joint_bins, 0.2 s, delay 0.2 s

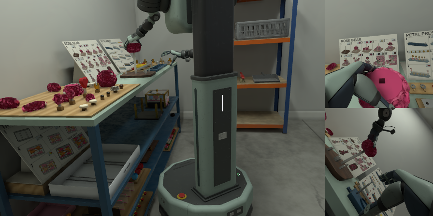R joints 54 19 79 17 -50 -54 -83, 640 -139 862, 45 64 -62, 24 58 78, 81, tips 13 -10 103, 18 89 104, 3 89 105, -11 90 102. L joints 120 -11 31 88 63 9 96, 624 126 987, 65 -14 -75, -22 -98 0, 81, tips 13 21 98, 18 -89 104, 3 -87 106, -10 -86 104. Torso joints 765. Base. Camera -986 681 1026, 87 -40 -28, -44 -90 -7

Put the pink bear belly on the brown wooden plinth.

128 128 128 128 128 128 128 255 128 128 128 128 128 128 128 128 128 128 128 128 127 128 128 128 128 129 129 255 128 128 128 128 128 128 128 128 128 128 128 128 128 128 128 128
